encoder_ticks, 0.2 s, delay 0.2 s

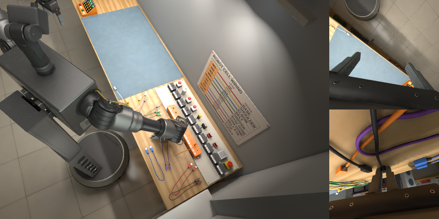R joints 46 46 -101 57 -58 36 -30, 297 -383 18, -42 56 -72, -80 -60 0, 11. L joints -15 128 20 129 -67 29 146, 368 436 512, 0 0 -100, 0 100 0, 110. Torso joints 925. Base. Camera -103 -584 1360, 42 18 -89, 59 -80 11
2568,2567,895,2696,1389,2456,1703,11,1879,3500,2280,3511,1289,2372,3714,110,925,0,0,2048

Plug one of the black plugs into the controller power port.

2602,2669,950,2879,1354,2385,1767,0,1880,3499,2280,3512,1288,2372,3714,110,925,0,0,2048
